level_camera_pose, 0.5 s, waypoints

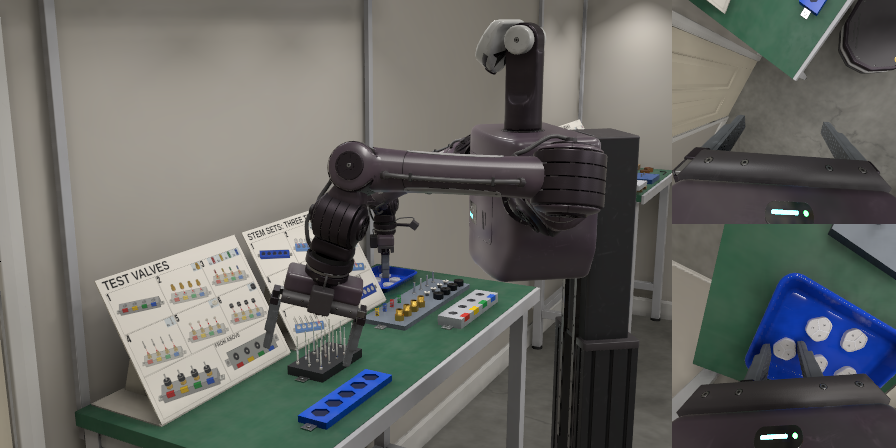R 135 702 2406, 0 100 1, -1 1 -100, 38. L -50 458 1173, -24 96 12, 97 25 -2, 110. Base. Camera 1519, 0 22 97, 100 2 0
R534676851500600501499501400038 L488615543476596512597525498110 B500500500

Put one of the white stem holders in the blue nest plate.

R534672851500600501499501400000 L487615543
